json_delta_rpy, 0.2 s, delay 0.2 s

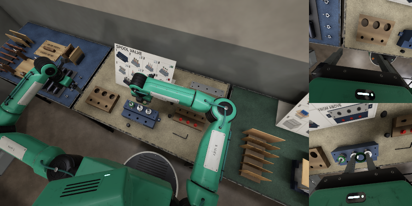R 500 97 177, 0 0 -100, -9 -100 0, 33. L 435 520 231, 0 0 -100, -10 -100 0, 110. Base. Camera 209 -113 942, 36 18 -92, 31 -95 -7

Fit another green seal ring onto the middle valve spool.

{"right": {"position": {"x": -5.0, "y": 7.5, "z": -17.3}, "grip": 0.00}}
